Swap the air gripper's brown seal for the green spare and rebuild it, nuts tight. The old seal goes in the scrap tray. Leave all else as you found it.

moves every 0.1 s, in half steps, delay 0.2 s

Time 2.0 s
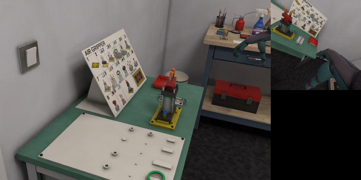C527 R631594509500600500416500554096t515488623i521606624m504606625r487607622l472604602e684467461

R500498498
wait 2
Re493500495
hold
Re483500488
Re480498485
Re476500481
Re473500478
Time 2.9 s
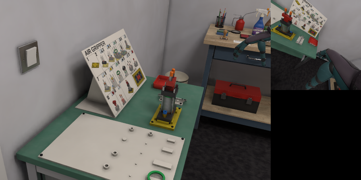C527 R631594509500600500416500554096t515488623i521606624m504606625r487607622l472604602e682468460

Re471502476
R500498498e469504474
Re468506470
Re466508465
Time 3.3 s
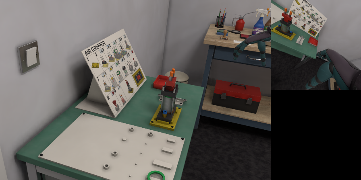C527 R631594509500600500416500554096t515488623i521606624m504606625r487607622l472604602e678468457

R500498498e464512463
Re465516459
Re467520457
Re467522455
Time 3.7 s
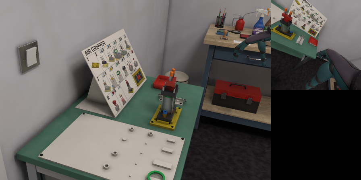C527 R631594509500600500416500554096t515488623i521606624m504606625r487607622l472604602e673470451

Re467526455
Re470528454
Re472532454
Re474534454
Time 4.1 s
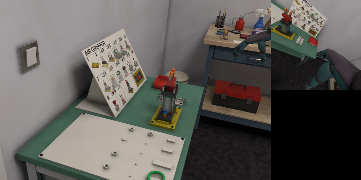C527 R631594509500600500416500554096t515488623i521606624m504606625r487607622l472604602e668474444

Re478536455
Re480538455
Re479540457
Re481542457
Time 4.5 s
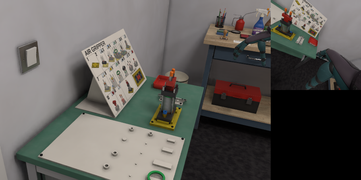C527 R631594509500600500416500554096t515488623i521606624m504606625r487607622l472604602e664479437

Re483544460
Re485544460
Re485546462
Re485548462
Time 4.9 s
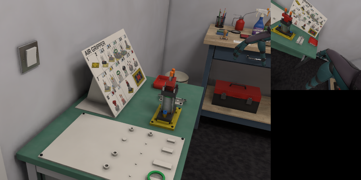C527 R631594509500600500416500554096t515488623i521606624m504606625r487607622l472604602e661486430

Re486550464
Re488550464
Re488550466
Re490550468
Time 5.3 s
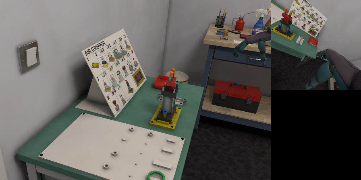C527 R631594509500600500416500554096t515488623i521606624m504606625r487607622l472604602e658494424

Re490552470
Re491552473
Re491552475
Re493550477
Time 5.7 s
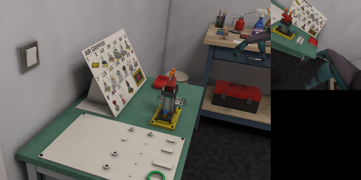C527 R631594509500600500416500554096t515488623i521606624m504606625r487607622l472604602e657502419

Re494544481
Re494538485
Re496532487
R500502500e497528490
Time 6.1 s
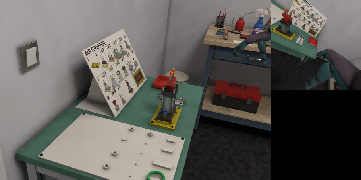C527 R631594509500600500416500554096t515488623i521606624m504606625r487607622l472604602e656509416

Re497526492
hold
Re499516494
hold
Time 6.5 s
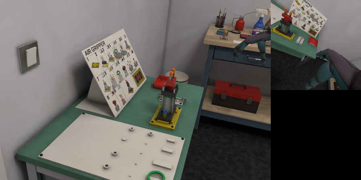C527 R631594509500600500416500554096t515488623i521606624m504606625r487607622l472604602e655513415

hold
hold
hold
R500484498t500504501i500496501m500495500r500495500l500497502
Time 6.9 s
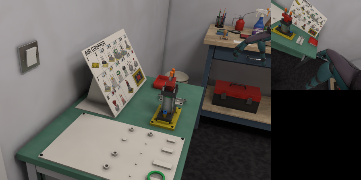C527 R631594509500600500416500554096t515488623i521606624m504606625r487607622l472604602e655515414

R497466496t500512501i500488501m500488500r500488500l500491505
R476448481t500511501i500487501m500488500r500488500
R452442464t500513500i500488500m500488500r500488500l501491504
R425454444t500512500i500489500m500488500r500488500l501491503
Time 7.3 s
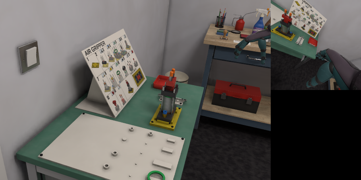C527 R630590509500600500416500554083t515498624i521595626m504596625r488596622l472597606e654514412

R408472430t500512500i500489500m500488500r500488500l501491502
R397486422t500512500i500489500m500488500r500488500l500492501
R393494420t500506500i500499500m500499500r500495500l500494500
R391496419t501519497i500492499m500496499r500496500l500494500
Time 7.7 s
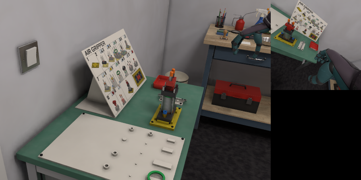C527 R617584499500600500416500554056t515511624i521581626m504582625r488582622l473586609e651515402

R391498419t500501500i500498500m500499500
R391496419t501514498i500489499m500493499e495512447
R391496419t499493501i500501500m500498500
R392496418m500499500
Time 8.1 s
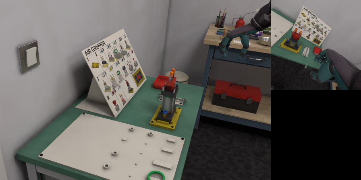C527 R599584486500600500416500554041t515521624i521576625m504579625r488578622l473580609e651516392

R392498418
R395498422
R404498429
R421496441
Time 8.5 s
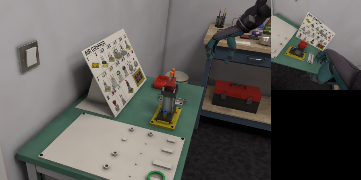C527 R581583474501600500416501554046t514517624i521577625m504577625r488578622l473580609e651517387

R441498456
R465498473
hold
hold
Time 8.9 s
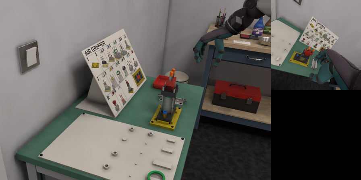C527 R570583466500600500416500554046t514516624i521577625m504577625r488578622l473580609e651517387

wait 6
R504498502
hold
hold
hold
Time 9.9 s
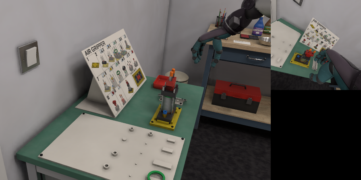C527 R570583465500600500416500554046t514516624i521577625m504577625r488578622l473580609e651517387

B501499501
B507494511
B517485528
B528475544
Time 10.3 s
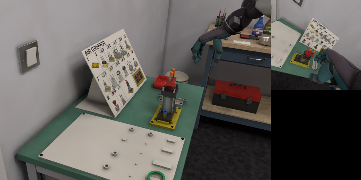C527 R569583465500600500415500553046t514516624i521577625m504577625r488578622l473580609e651517388

B535469554
B536469555
B531473548
B522482534
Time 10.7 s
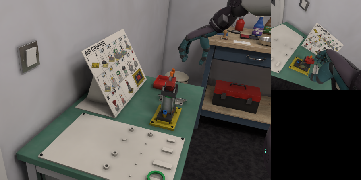C527 R554583468500600500408500539046t514516624i521577625m504577625r488578622l473580609e647517404

B510492516
hold
hold
hold
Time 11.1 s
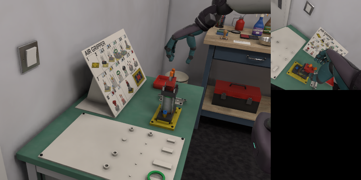C527 R547583468500600500406500533046t514516624i521577625m504577625r488578622l473580609e645517409

hold
hold
hold
hold
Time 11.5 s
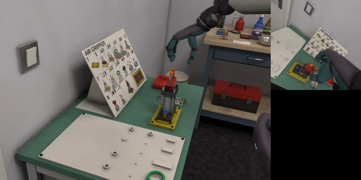C527 R548583468500600500406500533046t514516624i521577625m504577625r488578622l473580609e645517410

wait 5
R497508510
R491518519
R482532530
R477540537
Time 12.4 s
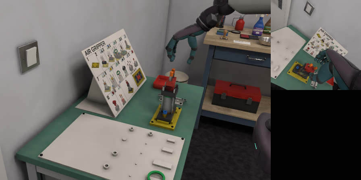C527 R547583468500600500406500533046t514516624i521577625m504577625r488578622l473580609e644517411

R479540536
R484534530
R490522519
hold
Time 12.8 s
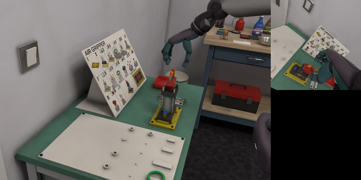C527 R544589474500600500406501533046t514516624i521577625m504577625r488578622l473580609e642515422

hold
hold
hold
hold
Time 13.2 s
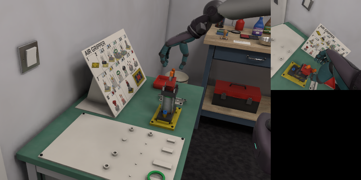C527 R543592475500600500406500533046t514516624i521577625m504577625r488578622l473580609e642515425

hold
hold
hold
R504498499
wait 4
R502512500
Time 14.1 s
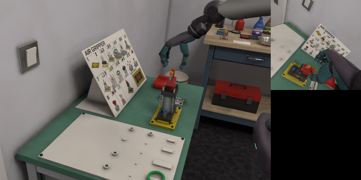C527 R543592475500600500406500533046t514516624i521577625m504577625r488578622l473580609e642515424

R502528500
R502548500
R502560500
R502562500
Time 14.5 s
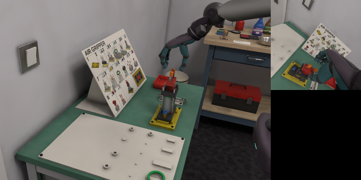C527 R543595475500600500406500533046t514516624i521577625m504577625r488578622l473580609e642515426

R502558500
R502548498
R502538498500500502500
hold
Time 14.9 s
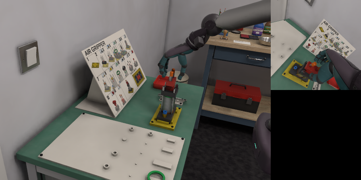C527 R543605475500600500406500533046t514516624i521577625m504577625r488578622l473580609e641515433

R502512500
R502504500
hold
hold
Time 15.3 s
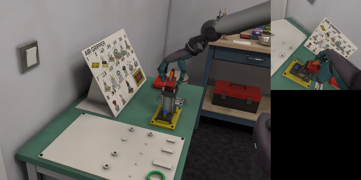C527 R543608475499600500406500533046t514516624i521577625m504577625r488578622l473580609e641515435

Rt501505500i500496500m500496500r500495500l500495500
hold
Ri500496500m500496500r500495500l500495500
Rt500504500i500496500m500496500r500495500l500495500
Rt500504500i500496500m500496500r500495500l500495500
